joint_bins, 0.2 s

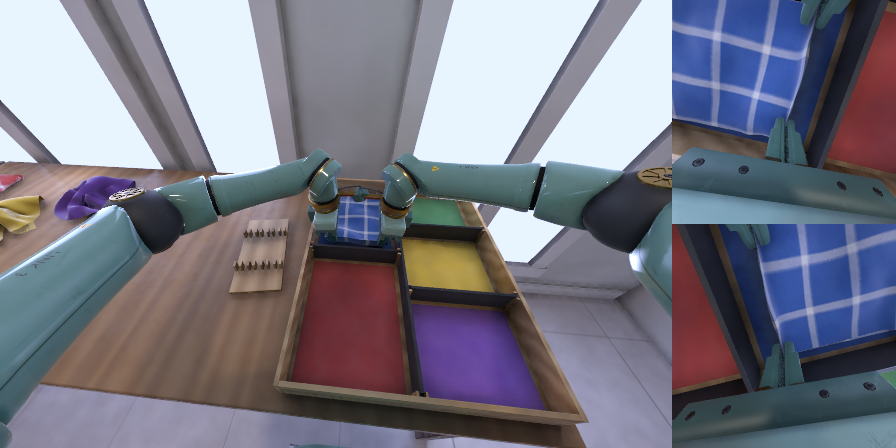R joints 103 18 -107 76 -110 80 -54, 593 -81 37, 8 7 -99, 100 -1 8, 4. L joints 89 16 -85 73 -131 94 118, 596 48 37, 8 -12 -99, -100 0 -8, 2. Torso joints 236. Base. Head 5 45. Camera 192 7 492, 70 6 -71, 9 -100 0

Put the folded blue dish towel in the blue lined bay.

125 128 128 126 134 131 123 5 126 128 128 127 133 131 124 0 128 128 128 128 128 128
